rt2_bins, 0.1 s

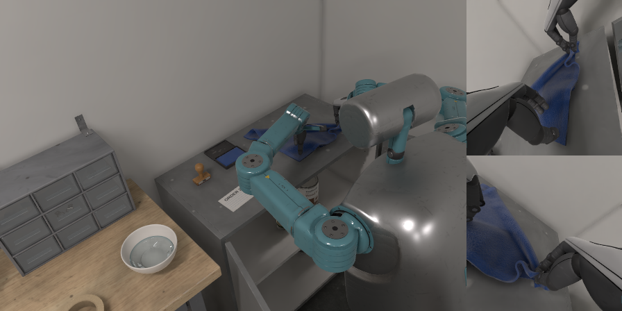R 572 -329 853, 7 -3 -100, 94 -34 7, 0, tips 14 37 125, 21 50 125, 3 50 125. L 596 -136 840, 0 0 -100, -74 67 0, 41, tips 15 -19 124, 21 -74 126, 4 -75 125. Camera -230 709 1735, 66 -44 -61, -63 -77 -12

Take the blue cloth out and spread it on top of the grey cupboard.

0 128 128 128 128 128 128 255 128 128 128 128 128 128 128 128 128 128 129 126 128 128 128 146 128 128 128 128 128 128 128 128 128
